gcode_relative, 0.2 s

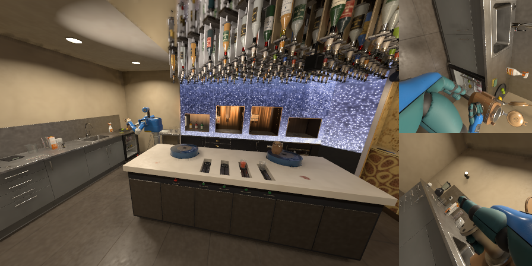R 546 -70 1134, 48 33 -81, 57 58 58, 0, tips 70 93 79, 22 51 91, 5 44 88. L 421 204 1330, 37 -91 20, -42 3 91, 96, tips 15 12 123, 21 -106 124, 4 -106 125. Base. Camera -1223 2873 1786, 4 -97 -24, -100 -4 2

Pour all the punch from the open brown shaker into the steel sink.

M100 (base) 64.5 4.0 1.8
